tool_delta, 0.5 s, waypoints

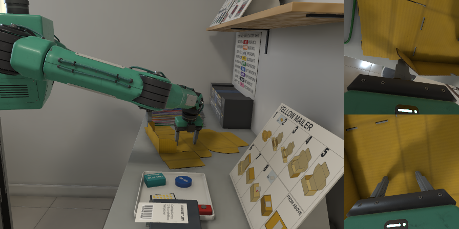R 73 440 1212, -7 97 25, 96 0 27, 73. L -99 410 1359, 4 98 -17, 27 -17 -95, 0. Base. Camera 457, 1 25 97, 100 -3 0

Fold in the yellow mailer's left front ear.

R497499510500500500501 L531539507500501500500
